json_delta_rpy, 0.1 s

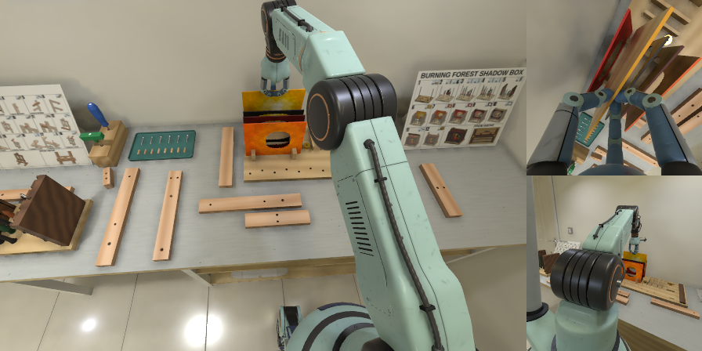R 700 209 250, 22 2 -97, -97 -9 -22, 1, tips 0 -10 144, 6 5 142, -5 5 143. Base. Camera 41 213 742, 54 3 -84, 5 -100 0

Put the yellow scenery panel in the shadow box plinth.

{"arm": {"position": {"x": -3.1, "y": -0.5, "z": 9.6}}}
